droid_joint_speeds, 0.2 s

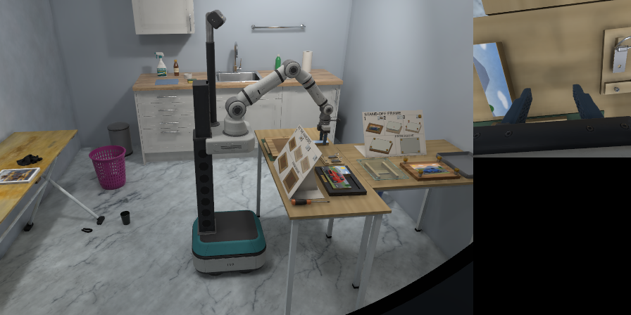R joints -6 52 90 0 38 7, 654 59 878, 0 -1 -100, -1 -100 1, 61. Torso joints 580. Base. Camera -129 -2016 1802, 9 89 -44, 100 -10 0

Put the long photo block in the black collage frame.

[-0.45, 0.05, -0.12, 0.01, 0.06, 0.42, 0.44, 0.000, 0.000, 0.000, 0.00]
